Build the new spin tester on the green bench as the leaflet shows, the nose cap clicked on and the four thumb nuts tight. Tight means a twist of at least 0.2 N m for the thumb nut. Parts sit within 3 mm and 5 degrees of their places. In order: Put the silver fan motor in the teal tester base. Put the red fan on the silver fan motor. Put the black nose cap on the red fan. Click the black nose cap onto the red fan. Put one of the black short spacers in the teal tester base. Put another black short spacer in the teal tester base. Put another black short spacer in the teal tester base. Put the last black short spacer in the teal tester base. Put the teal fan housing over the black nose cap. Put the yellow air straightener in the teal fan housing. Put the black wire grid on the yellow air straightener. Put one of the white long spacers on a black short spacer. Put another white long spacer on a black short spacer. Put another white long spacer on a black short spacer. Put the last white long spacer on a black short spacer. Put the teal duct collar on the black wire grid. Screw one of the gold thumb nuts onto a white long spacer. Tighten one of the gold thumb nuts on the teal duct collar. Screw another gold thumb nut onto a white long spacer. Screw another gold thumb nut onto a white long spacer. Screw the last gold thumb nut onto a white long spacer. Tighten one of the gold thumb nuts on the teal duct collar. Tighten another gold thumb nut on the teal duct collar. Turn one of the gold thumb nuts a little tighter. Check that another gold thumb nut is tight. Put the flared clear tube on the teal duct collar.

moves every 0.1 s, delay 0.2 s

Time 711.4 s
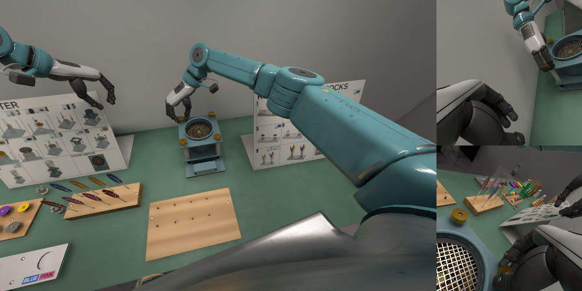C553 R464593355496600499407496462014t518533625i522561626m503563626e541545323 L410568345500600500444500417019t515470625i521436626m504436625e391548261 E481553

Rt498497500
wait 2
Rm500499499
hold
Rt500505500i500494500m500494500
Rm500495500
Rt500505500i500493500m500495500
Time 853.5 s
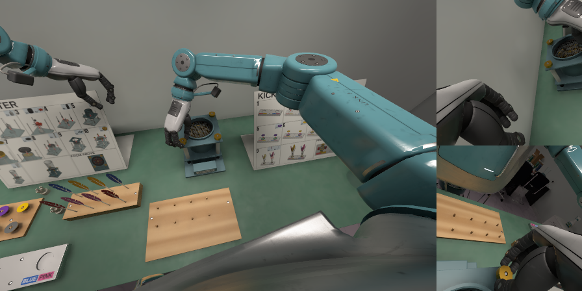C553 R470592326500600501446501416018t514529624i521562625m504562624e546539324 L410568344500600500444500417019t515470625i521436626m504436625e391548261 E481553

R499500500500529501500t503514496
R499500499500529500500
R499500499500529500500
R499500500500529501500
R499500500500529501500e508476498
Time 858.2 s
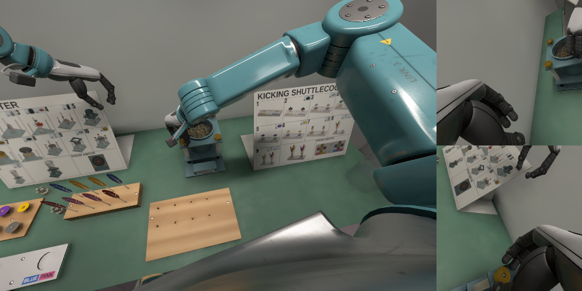C553 R469591326501600501422500563030t515524624i522569625m504570625e557520324 L410569345500600500444500417019t515470625i521436626m504436625e391548261 E481553

R500499501500467501500
R500500501500467501500
R500500501500466500500e503531505
R501500500500463500500e498541506
R501501500500460500500
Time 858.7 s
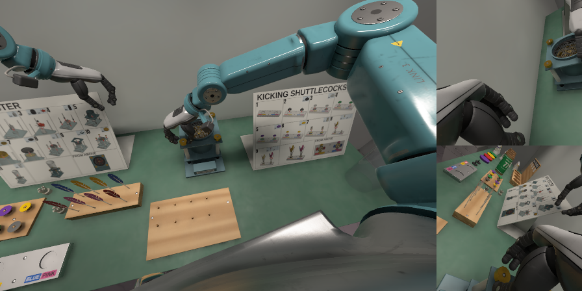C553 R469592327500600501400500503030t515524624i522569625m504570625e562522324 L410570345500600500444500417019t515470625i521436626m504436625e391549261 E481553

R501500500500457500500
R500499500500456500500
R500500500500456500500
R500501501500457499500e456504495
R500501501501457499500
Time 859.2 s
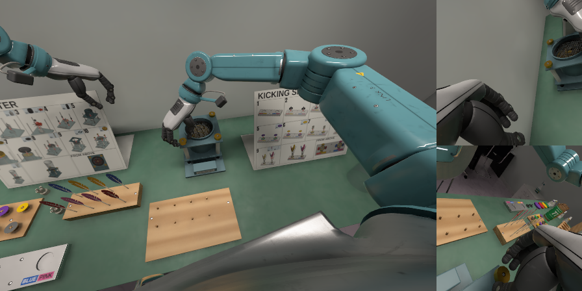C553 R470590326500600500423500436030t515524624i522569625m504570625e554537325 L410568344500600500444500417019t515470625i521436626m504436625e391548261 E481553

R500500500501457499500e452496488
R500501500501465499500
R500501501501474499500
R500503501501482499500
R500503501501486499500
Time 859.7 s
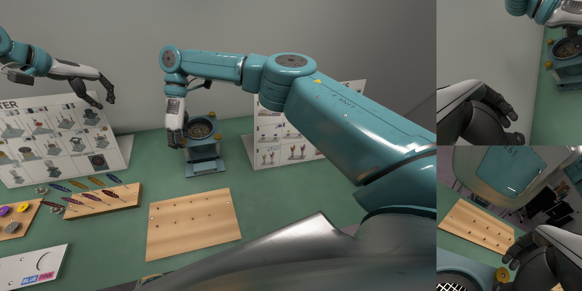C553 R470590326500600499487499401030t515524624i522569625m504570625e532538321 L410568344500600500444500417019t515470625i521436626m504436625e391548261 E481553

R500503501501490500500
R501502500501493500500
R501501500
hold
hold
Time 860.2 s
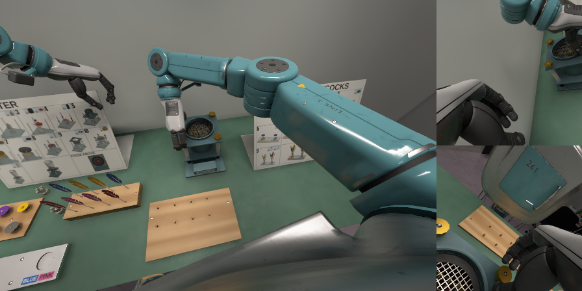C553 R470592326500600500511500401030t515524624i522569625m504570625e524538317 L410568344500600500444500417019t515470625i521436626m504436625e391548261 E481553

Rm500499500
Rt500503500i499497500m500495500
hold
Ri500497500m500495500
Rt500502500i500497500m500495500
Rt500502501i500497501m500495500
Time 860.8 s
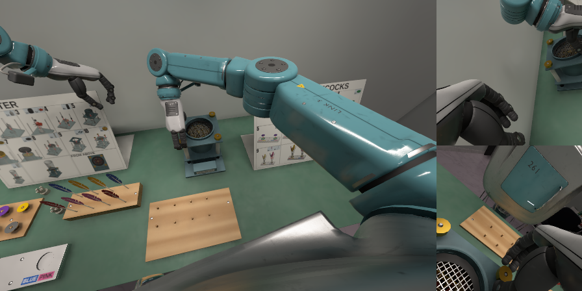C553 R470592326500600500512500401024t515527624i521567625m504565625e524538317 L410568344500600500444500417019t515470625i521436626m504436625e391548261 E481553

Rt500503501i500497501m500501500
Rt500498500i500495500m500501499
R500501501i500493500
Rt500503499i500498499m500499499
Rt500508499i500495498m500497500
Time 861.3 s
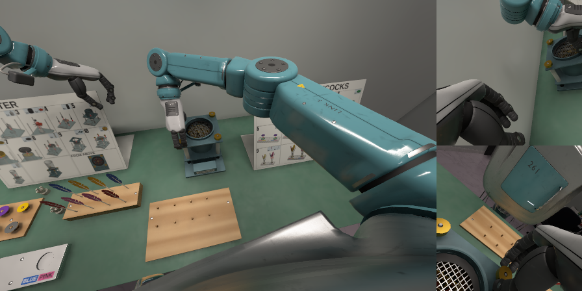C553 R470592326500600500512500401021t515527624i521563626m504564625e524538317 L410568344500600500444500417019t515470625i521436626m504436625e391548261 E481553

Rt501513498i499493497m500496499
Ri499492497m500496499
Rt501510497
R500500500500501500500
R499500500500505500500m500496498e504497502
R499500499500510500500
